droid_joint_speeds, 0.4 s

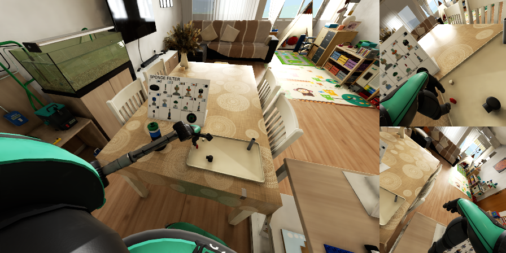R joints 8 111 18 112 101 -69 29, 445 -352 475, 0 0 -100, 100 0 0, 96, tips 15 -12 123, 21 106 124, 4 106 125, -13 107 122, -28 104 102. L joints 19 36 -35 105 13 -64 46, 508 177 71, 6 -5 -100, -100 -6 -6, 15, tips 15 -26 124, 15 -68 126, 6 -44 75, -10 -40 66, -21 -40 60. Torso joints 315. Base. Head 23 42. Camera 102 32 613, 64 29 -71, 39 -92 -2

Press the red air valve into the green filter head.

[0.00, 0.00, 0.00, 0.00, 0.00, 0.00, 0.00, 0.00, 0.000, 0.000, 0.000, 0.000, 0.000, 0.000, 0.000, 0.000, 0.000, 0.000, 0.000, 0.000, 0.000, 0.000, 0.000, 0.01, -0.02, -0.01, -0.02, -0.02, 0.01, 0.00, 0.84, 0.000, 0.000, 0.000, 0.000, 0.000, 0.000, 0.000, 0.000, 0.000, 0.000, 0.000, 0.000, -0.001, 0.003, 0.000, 0.000, 0.000, 0.000, 0.000, 0.00, 0.00]
